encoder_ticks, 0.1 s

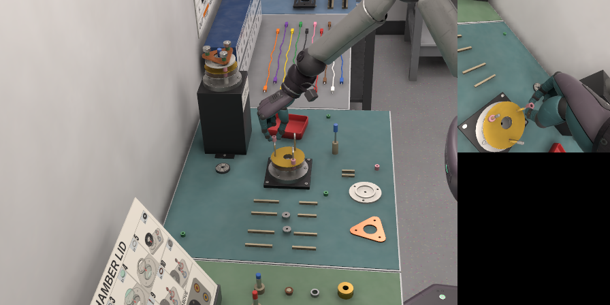R joints 13 39 -1 97 61 25 -89, 609 -53 134, 0 0 -100, 92 39 0, 1, tips 15 35 124, 16 57 125, 7 45 63, -11 42 56, -22 42 51. Torso joints 756. Base. Camera 308 1378 1180, 23 -77 -60, -97 -23 -8
2198,2489,2036,3154,2745,2335,1033,1,15,35,124,16,57,125,7,45,63,-11,42,56,-22,42,51,756,0,0,2048

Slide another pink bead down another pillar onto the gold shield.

2198,2495,2036,3156,2758,2332,1019,0,16,44,122,18,48,122,7,45,62,-11,43,56,-21,42,51,756,0,0,2048
